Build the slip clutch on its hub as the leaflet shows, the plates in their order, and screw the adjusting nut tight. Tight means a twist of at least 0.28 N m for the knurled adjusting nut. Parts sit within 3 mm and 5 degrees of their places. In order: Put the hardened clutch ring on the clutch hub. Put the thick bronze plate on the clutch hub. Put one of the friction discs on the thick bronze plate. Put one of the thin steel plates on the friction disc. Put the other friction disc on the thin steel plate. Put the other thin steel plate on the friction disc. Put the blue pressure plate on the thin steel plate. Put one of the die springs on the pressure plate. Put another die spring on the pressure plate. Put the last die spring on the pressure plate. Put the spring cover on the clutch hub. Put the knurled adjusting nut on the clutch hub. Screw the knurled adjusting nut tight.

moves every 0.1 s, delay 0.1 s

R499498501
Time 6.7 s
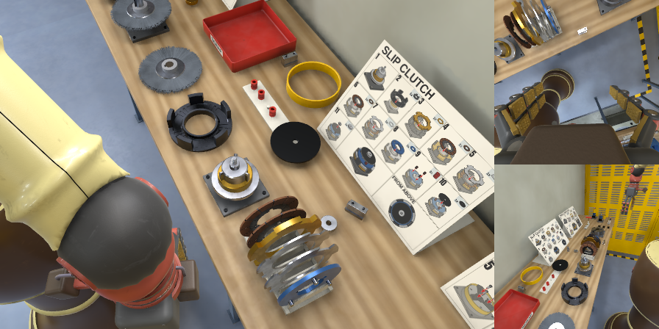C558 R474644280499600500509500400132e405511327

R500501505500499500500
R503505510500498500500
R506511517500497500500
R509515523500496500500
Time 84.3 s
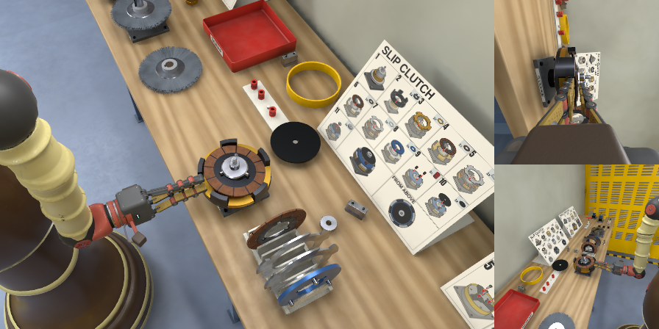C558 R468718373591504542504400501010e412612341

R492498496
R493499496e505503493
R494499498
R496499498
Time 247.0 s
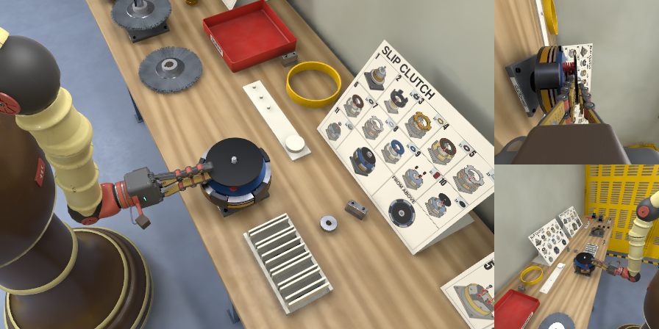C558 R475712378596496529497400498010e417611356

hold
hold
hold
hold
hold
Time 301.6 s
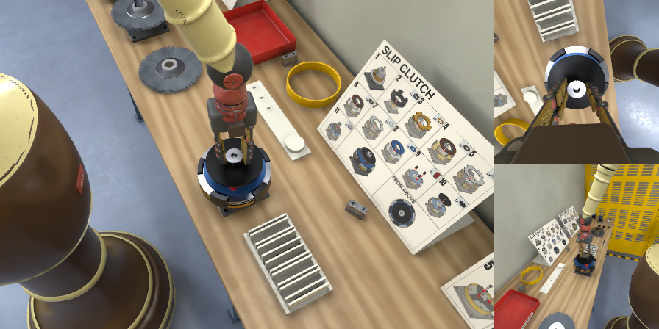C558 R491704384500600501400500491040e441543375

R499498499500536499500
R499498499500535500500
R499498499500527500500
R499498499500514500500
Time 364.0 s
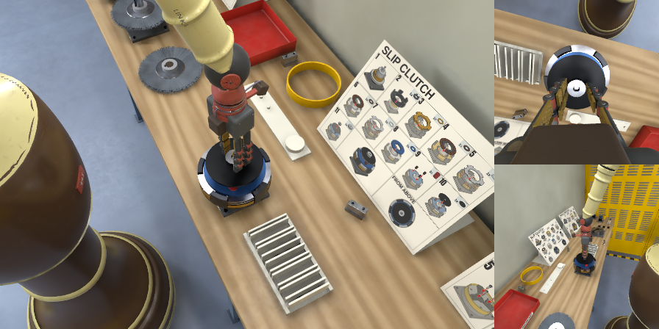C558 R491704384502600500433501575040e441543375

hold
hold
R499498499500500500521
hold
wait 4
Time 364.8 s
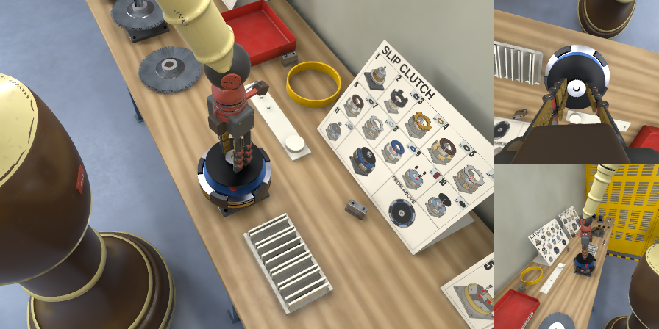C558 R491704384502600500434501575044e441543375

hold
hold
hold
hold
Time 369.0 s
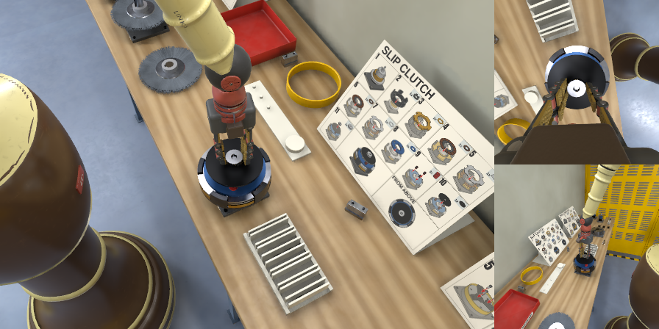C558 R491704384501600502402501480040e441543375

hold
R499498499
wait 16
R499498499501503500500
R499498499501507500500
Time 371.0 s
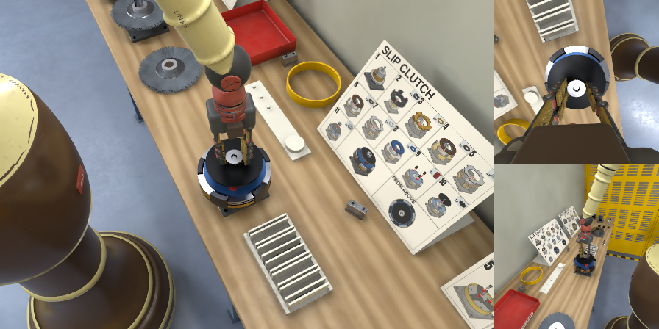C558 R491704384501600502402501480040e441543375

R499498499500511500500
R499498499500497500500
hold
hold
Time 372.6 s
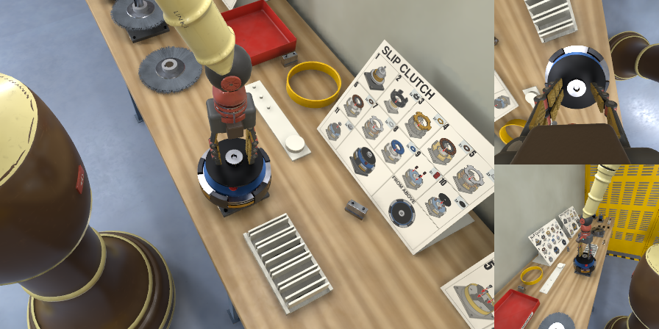C558 R491704384500600502402501481062e441543375

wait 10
R499499499500493500500
R499499499500481500500
R499498499500472500500
R499498499500469500500
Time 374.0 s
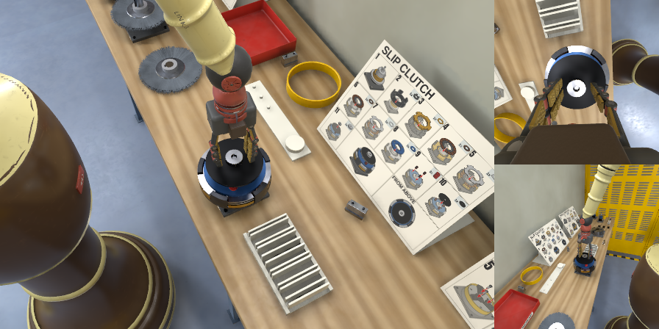C558 R491704384500600502409501458062e441543375

R499498499501469500500
R499499499501469500500
R500499498500469500500
R500498499500469500500
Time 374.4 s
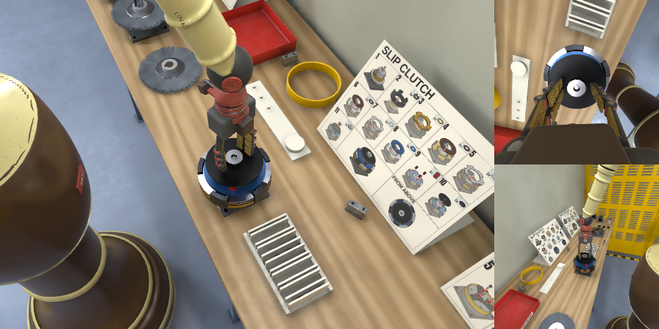C558 R491704384499600502433501426062e441543374

R499498499500469500500
R499498499500476500500
R499499499500489500500
hold
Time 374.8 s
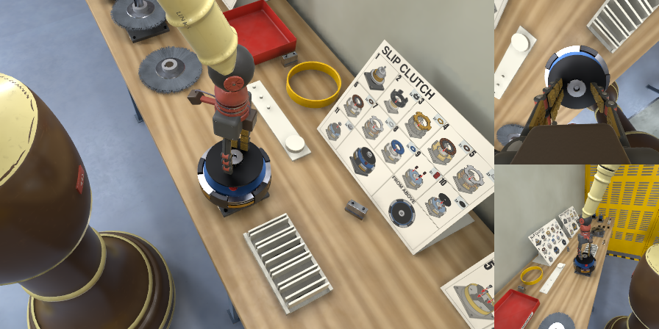C558 R491704384498600501467501406062e441543375

hold
R499498499
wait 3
R499498499500500499460
R499498499500499499460
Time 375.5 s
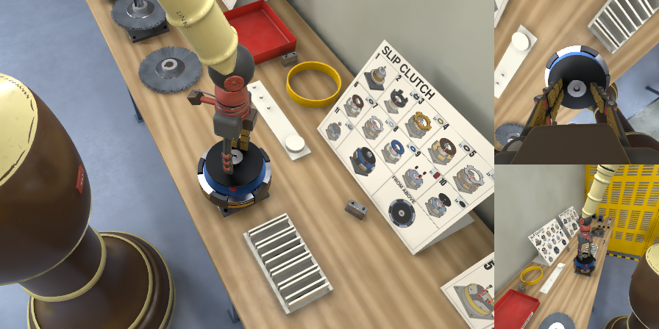C558 R491704384498600501467501406062e441543375

R499498499500499500460
hold
hold
R499499499501501500460
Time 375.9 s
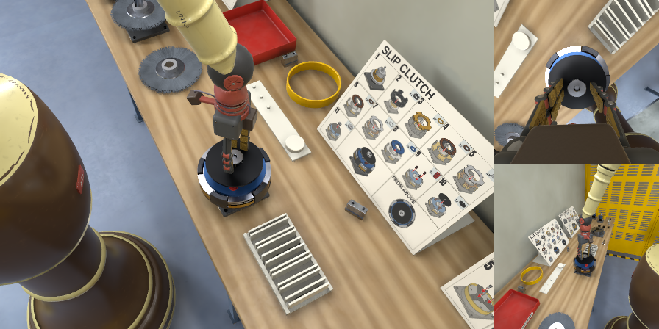C558 R491704384498600501467501405056e441543375

R499499499501501500460
R499499499500500500460
hold
hold
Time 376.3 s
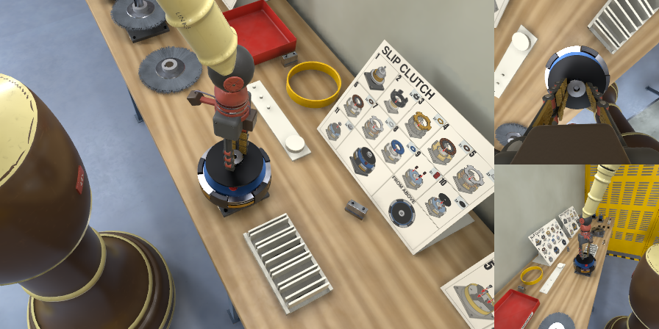C558 R491704384498600502467501406041e441543375

hold
hold
hold
R499498499
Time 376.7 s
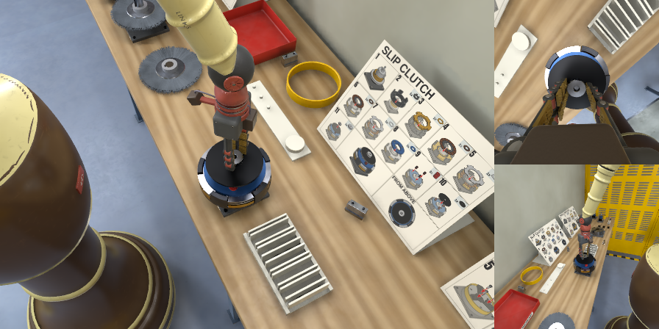C558 R491704384498600502467501406040e441543375

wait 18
R499498499500502500500
R499498499500507500500
R499498499500511500500
R499498499500512500500
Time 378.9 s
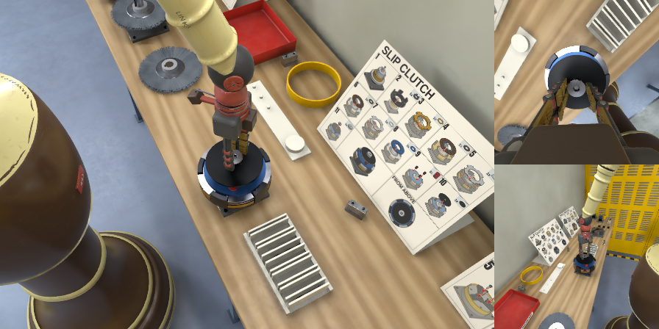C558 R491704384498600501462501407040e441543375

R499498499500513500500
R499498499500513500500
R499498499500495500500
hold
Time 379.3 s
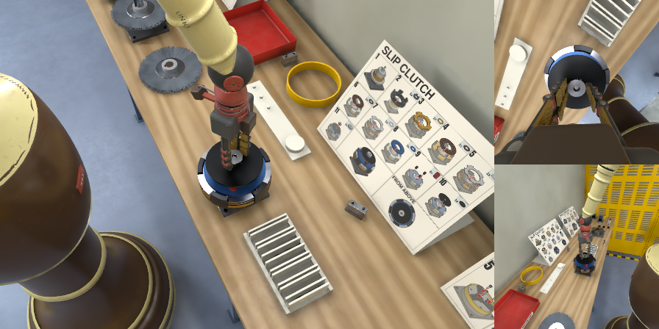C558 R491704384498600502450500414040e441543375

hold
hold
hold
R499498499500500500521
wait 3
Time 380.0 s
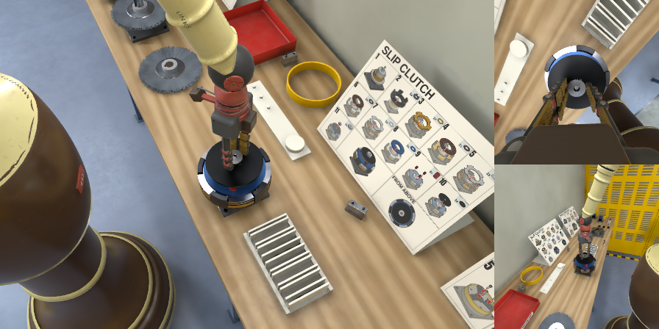C558 R491704384498600501456500410042e441543375

hold
hold
hold
hold
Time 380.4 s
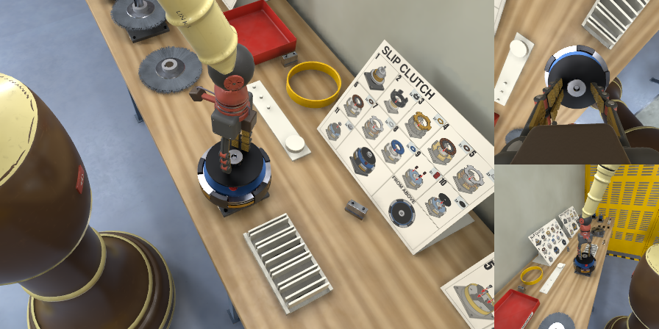C558 R491704384498600501456500410062e441543375

hold
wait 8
R499499499500493500500
R499499499500481500500
R499498499500472500500
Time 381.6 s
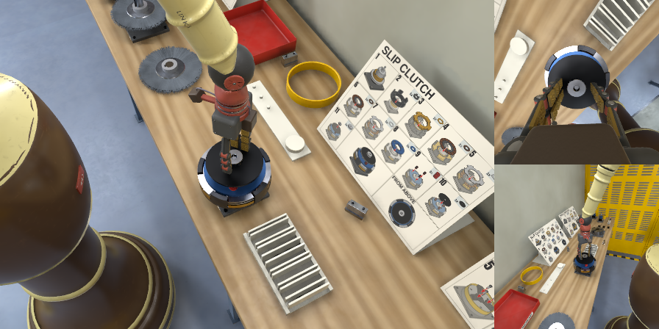C558 R491704384498600501463500407061e441543375

R499498499500469500500
R499498499501469500500
R499499499501469500500
R500499498500469500500
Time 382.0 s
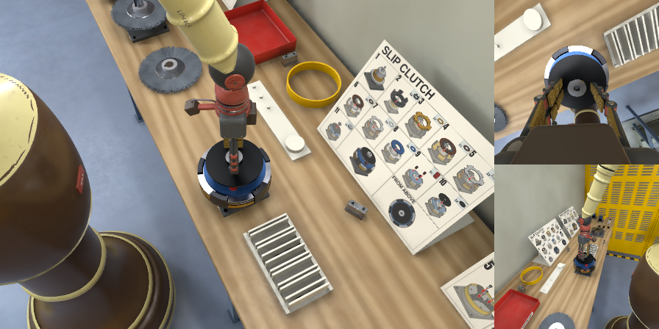C558 R491704384497600501514501401061e441543375

R500499498500469499500
R499498499500469499500
R498498499500476500500
R499498499500489500500
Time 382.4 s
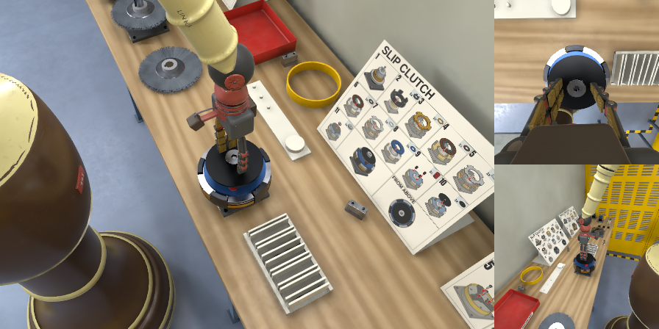C558 R491704384498600499554501416061e441543375

hold
R499499499500500500500
R499498499
hold
hold
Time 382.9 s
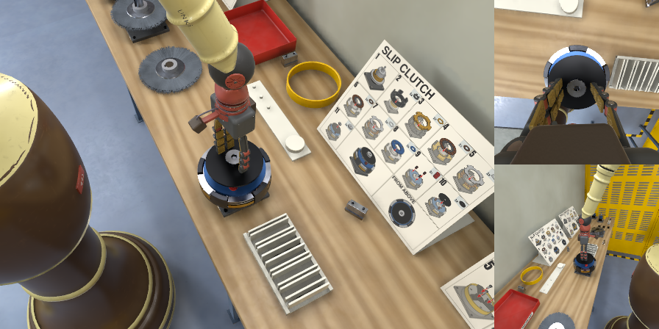C558 R491704384498600499556501417062e441543375

R499499499
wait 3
R499498499500500500460
R499498499500500500460
R499498499500500500460
hold
hold
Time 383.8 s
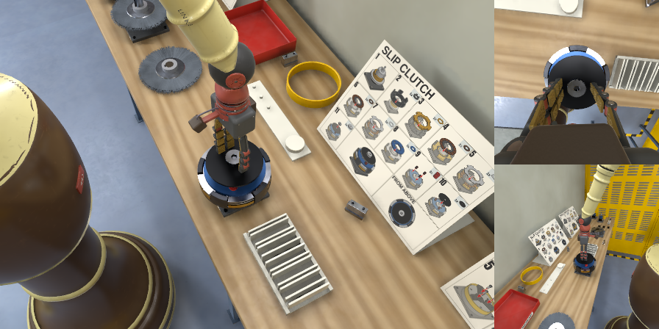C558 R491704384497600499556500417059e441543375

R499499499500500500460
R499499499500500500460
R499499499500500500490
R499499499501500500490
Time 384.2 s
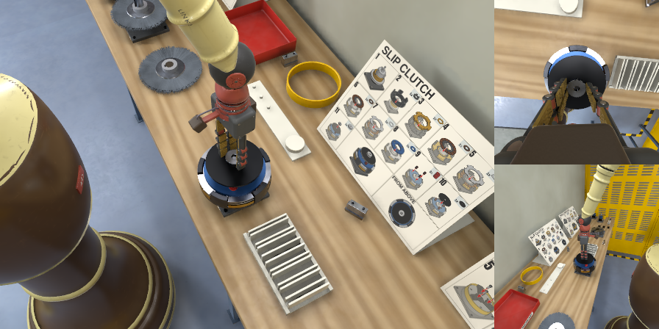C558 R491704384497600499556500417041e441543375

R499499499501500500490
hold
R499499499500500500500
hold
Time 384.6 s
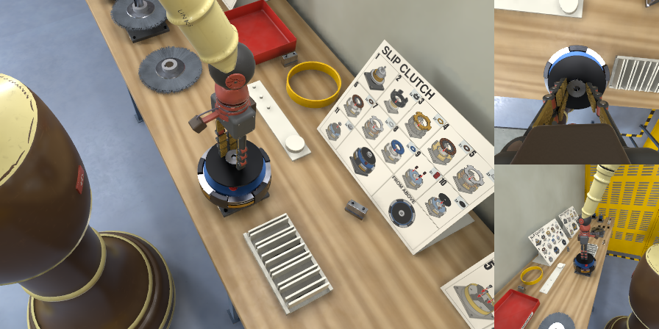C558 R491704384497600499556501417040e441543375

hold
R499498499
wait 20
R499498499500502500500
R499498499500507500500
R499498499500511500500
R499498499500512500500
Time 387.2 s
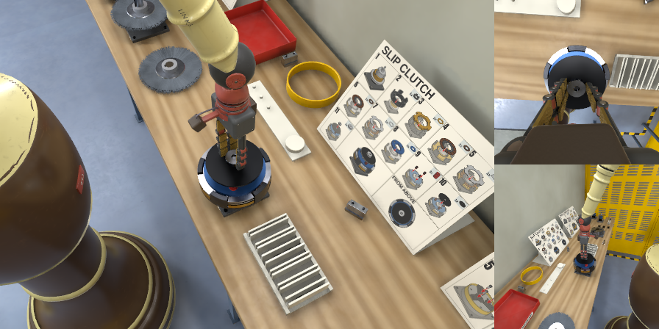C558 R491704384497600499549500413040e441543375

R499498499500513500500
R499498499500513500500
R499498499500495500500
hold
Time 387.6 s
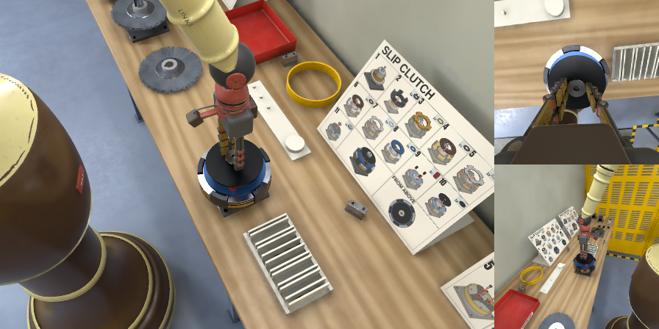C558 R491704384497600499542500409040e441543375

hold
hold
hold
R499498499500499500521
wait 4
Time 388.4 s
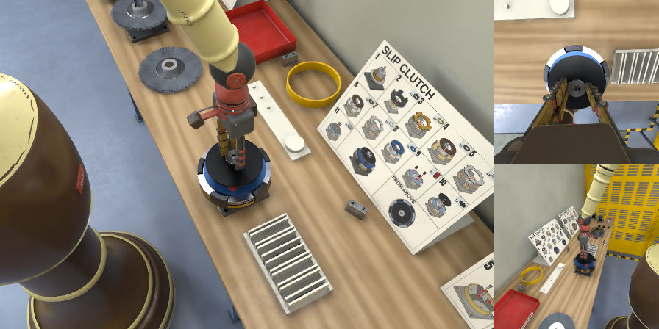C558 R491704384497600499545500411045e441543375

hold
hold
hold
hold
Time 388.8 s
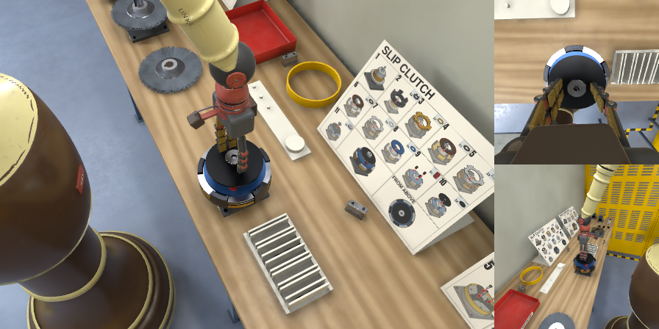C558 R491704384497600499546500411061e441543376

hold
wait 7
R499492499500500500505
R499486499
R500482499501498499500
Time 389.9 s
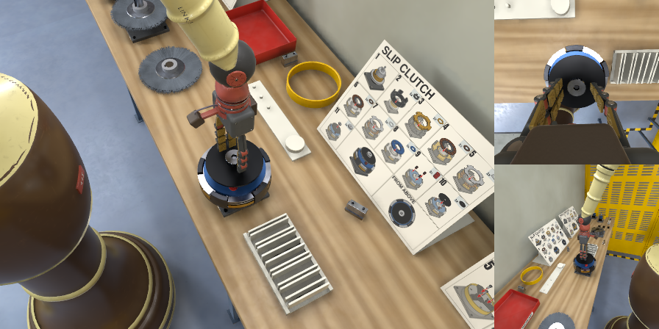C558 R492702384497600499546500411061e440541375

R499483498502496498508
R498487495503493496500
R497490491504491495500
R496493487505489494500
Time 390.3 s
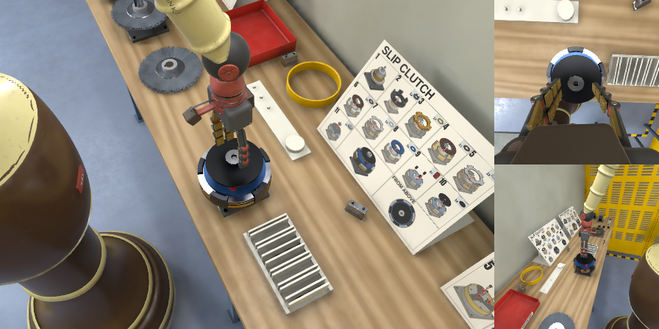C558 R491697383501600502553501415069e437538374

R496494484505488494504
R495495483504488494500
R494496483505489494500
R494497484506490494500
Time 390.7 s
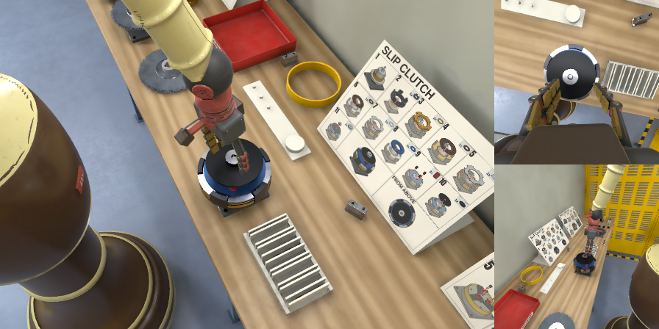C558 R489695376510599511568501426073e430535365

R494499484507490494503
R494500484508490495500
R495500484508490495500
R496501484508490494500
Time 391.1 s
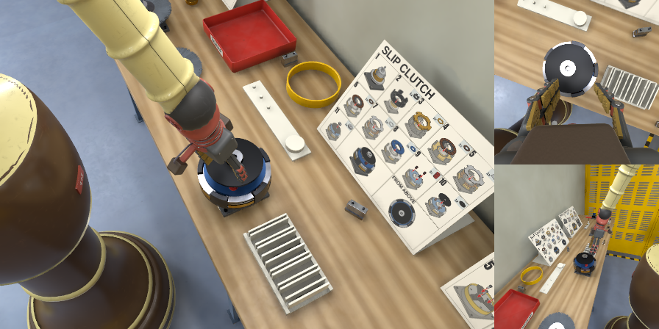C558 R487695370515596522577503436076e424537359

R495502484509491494500
R494502484509491494500
R495502484508491493503
R495502484508491494500
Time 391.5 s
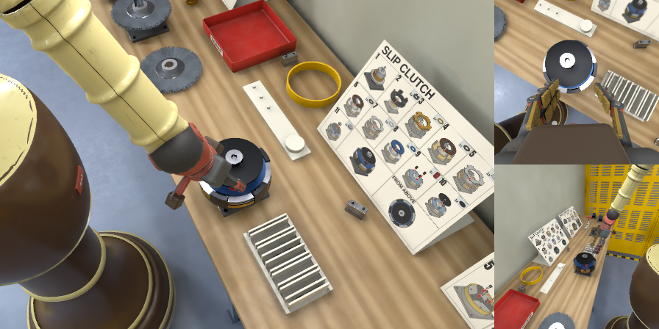C558 R485696363520590538586502449076e416546349

R494504483508491494505
R494505482509492494500
R494507482510493495506
R494510481511493496500
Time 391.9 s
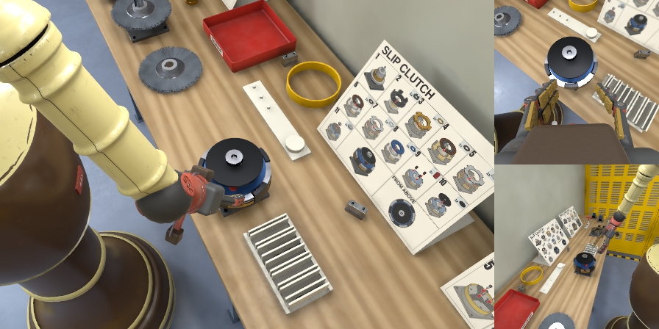C558 R483698356522583551591501459083e416551342

R493514482511493496500
R493514484510494496500
R494511486508496497500
R495508490505497498500
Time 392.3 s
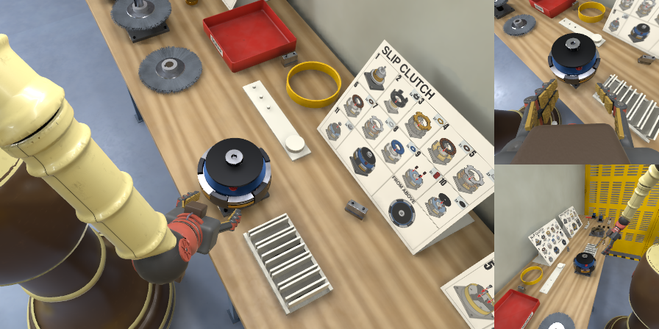C558 R481704348520573565595502468083e420563331

R496505494503498498500
hold
R498499500500500500500
hold
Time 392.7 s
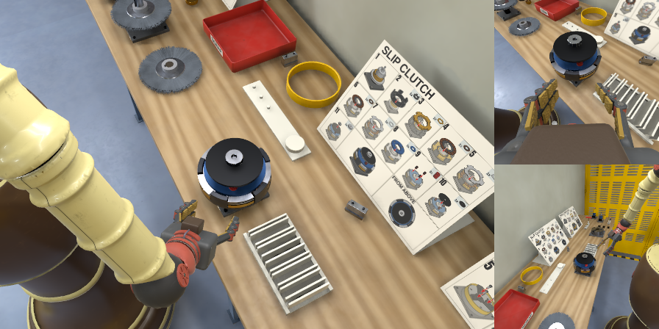C558 R480707346520570569596501471083e421568326

hold
hold
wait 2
R499499503
hold
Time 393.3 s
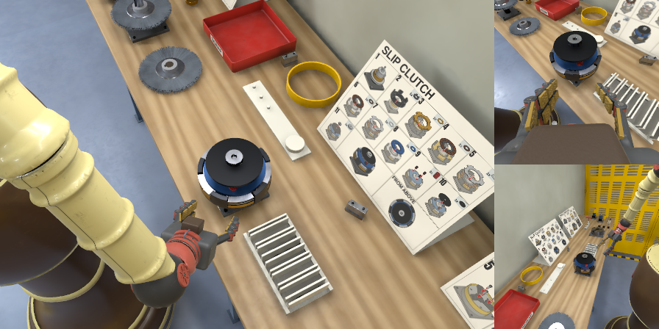C558 R480707346520570569596501471083e421568326

hold
hold
hold
hold
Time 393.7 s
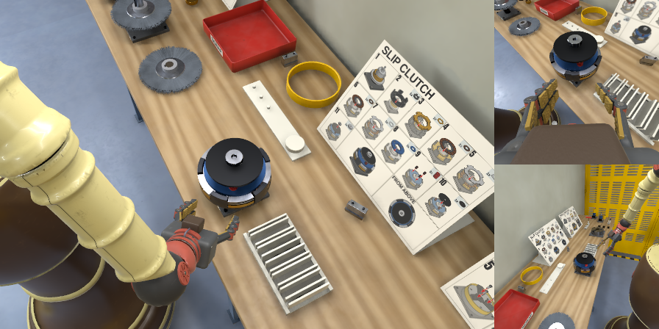C558 R480707346520570569596501471083e421568326

hold
hold
hold
hold
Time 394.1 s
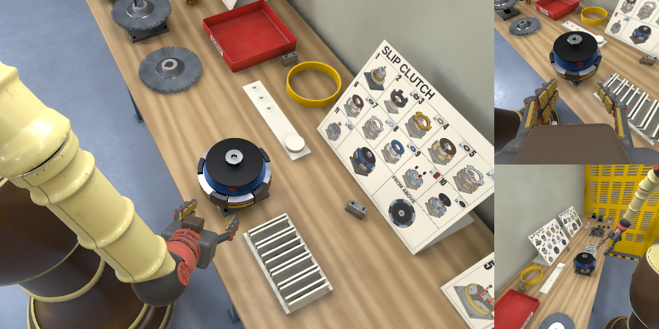C558 R480707346520570569596501471083e421568326

hold
hold
hold
hold
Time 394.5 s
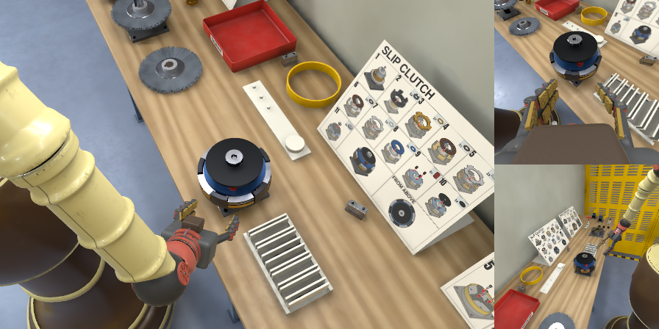C558 R480707346520570569596501471083e421568326

done
